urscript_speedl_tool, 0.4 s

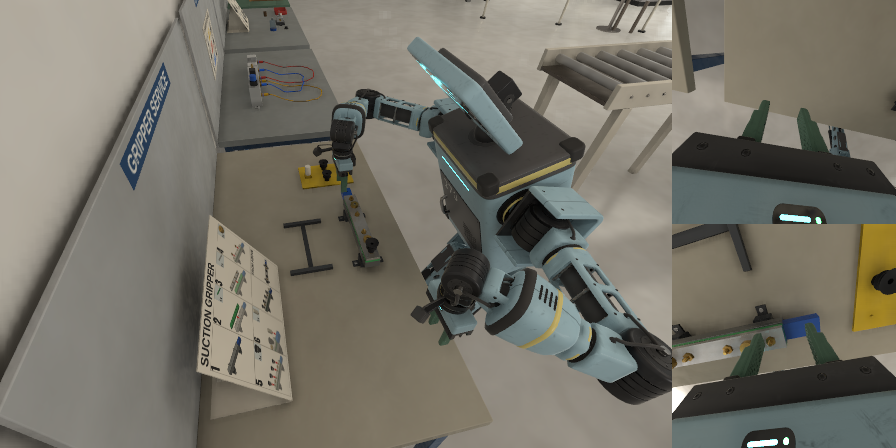R 27 746 962, 0 100 0, -22 0 98, 58. L 236 689 360, 0 100 0, -24 0 97, 40. Base. Camera 877, 1 70 71, 100 -1 0

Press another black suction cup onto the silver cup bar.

speedl(in_tool([0.025, 0.268, 0.029, 0.00, 0.00, 0.00]), a=5) # right
rq_move(122) # right
speedl(in_tool([0.000, 0.000, 0.000, 0.00, 0.00, 0.00]), a=5) # left
rq_move(162) # left
set_base([0.000, 0.000, 0.000])
